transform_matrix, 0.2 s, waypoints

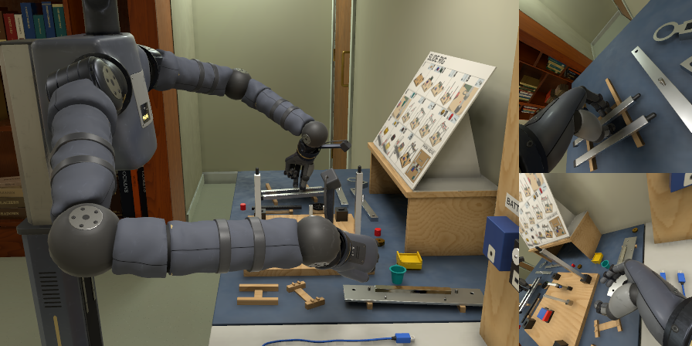R 520 -273 943, -16 87 -47, 97 4 -24, 36, tips 15 22 124, 24 72 125, 6 73 125, -10 40 66, -21 39 60. L 500 340 843, -17 -2 -99, 12 -99 0, 19, tips 15 -30 125, 24 -64 126, 7 -64 125, -10 -40 66, -22 -39 60. Base. Camera 362 -1112 1362, 1 95 -30, 100 -2 -2
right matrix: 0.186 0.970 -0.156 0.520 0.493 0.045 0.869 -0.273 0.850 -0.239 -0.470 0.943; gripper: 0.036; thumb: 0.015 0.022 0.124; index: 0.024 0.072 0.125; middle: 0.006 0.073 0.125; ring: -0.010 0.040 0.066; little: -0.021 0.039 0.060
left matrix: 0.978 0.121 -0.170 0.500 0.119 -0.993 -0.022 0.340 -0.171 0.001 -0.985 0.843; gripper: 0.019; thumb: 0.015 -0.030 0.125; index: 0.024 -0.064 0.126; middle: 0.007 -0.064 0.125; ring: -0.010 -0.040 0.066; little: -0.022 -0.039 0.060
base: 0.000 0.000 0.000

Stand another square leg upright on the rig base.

right middle: 0.006 0.072 0.125; ring: -0.010 0.041 0.065
left gripper: 0.010; thumb: 0.015 -0.036 0.125; index: 0.024 -0.058 0.126; middle: 0.007 -0.060 0.125; little: -0.021 -0.039 0.060
